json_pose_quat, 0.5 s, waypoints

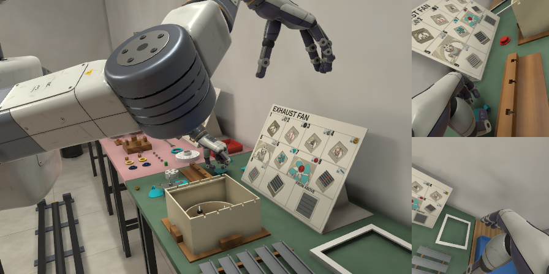R 622 -123 1260, 0 0 -100, 100 0 0, 96, tips 15 -12 123, 21 106 124, 4 106 125, -13 107 122, -28 104 102. L 579 467 829, 10 -10 -99, -75 64 -14, 13, tips 18 -27 106, 17 -67 108, 7 -43 74, -10 -40 66, -21 -40 59. Base. Camera 353 -762 1346, 14 95 -29, 98 -17 -8
{"right": {"position": [0.622, -0.123, 1.260], "rotation": [0.000, 0.707, 0.707, 0.000], "gripper": 0.096, "thumb": [0.015, -0.012, 0.123], "index": [0.021, 0.106, 0.124], "middle": [0.004, 0.106, 0.125], "ring": [-0.013, 0.107, 0.122], "little": [-0.028, 0.104, 0.102]}, "left": {"position": [0.579, 0.467, 0.829], "rotation": [0.027, -0.418, 0.906, -0.065], "gripper": 0.013, "thumb": [0.018, -0.027, 0.106], "index": [0.017, -0.067, 0.108], "middle": [0.007, -0.043, 0.074], "ring": [-0.010, -0.040, 0.066], "little": [-0.021, -0.040, 0.059]}, "base": [0.000, 0.000, 0.000]}

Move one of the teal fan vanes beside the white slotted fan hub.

{"left": {"position": [0.580, 0.466, 0.807], "rotation": [0.028, -0.417, 0.906, -0.065], "index": [0.017, -0.066, 0.108], "middle": [0.007, -0.044, 0.073], "ring": [-0.010, -0.041, 0.066], "little": [-0.021, -0.040, 0.058]}}
